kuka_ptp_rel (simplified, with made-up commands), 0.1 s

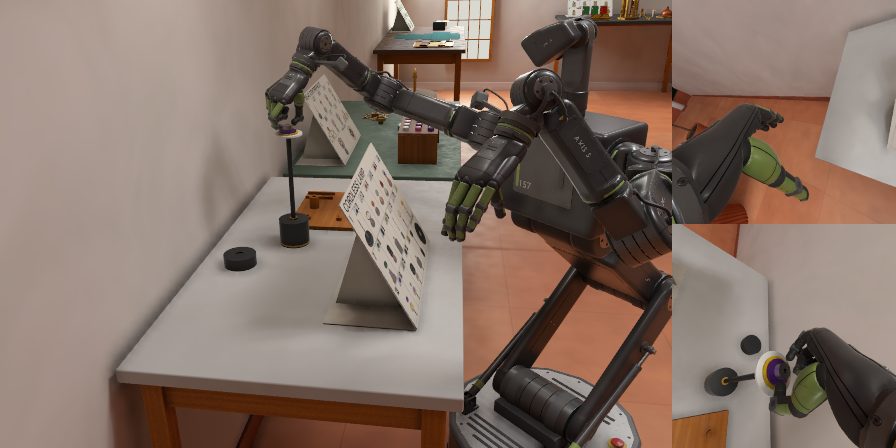R joints 121 68 -85 79 90 -88 -8, 500 -462 306, 4 -16 -99, 96 27 -1, 20, tips 17 22 106, 17 72 107, 6 43 72, -10 41 62, -22 40 57. L joints 87 30 -36 89 51 -115 33, 549 214 297, 0 0 -100, -100 0 0, 96, tips 15 12 123, 21 -106 124, 4 -106 125, -13 -107 122, -28 -104 102. Torso joints 284. Base. Camera 1267 873 708, -51 -76 -40, -82 57 -3

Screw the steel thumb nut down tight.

R: PTP_REL {A1 0.10, A2 -2.05, A3 -0.92, A4 -6.81, A5 6.47, A6 -2.38, A7 -9.40}
R: GRIP(20.0)
R: SET_little({little_x -0.5, little_y -0.1, little_z 1.1})
L: PTP_REL {A1 0.07, A2 -0.01, A3 0.01, A4 -0.05, A5 0.01, A6 -0.03, A7 -0.02}
